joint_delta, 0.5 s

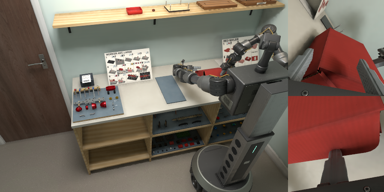R joints 113 17 -120 121 -52 -9 14, 489 -89 944, 26 18 -95, -4 -98 -20, 0. L joints 67 10 -99 24 11 81 -58, 669 50 907, -13 -99 -8, -69 3 73, 80. Torso joints 716. Base. Camera -801 983 2037, 72 -20 -66, -27 -96 0

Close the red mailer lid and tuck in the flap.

R499500500498501500499500 L495484487538511444503500 B500500500
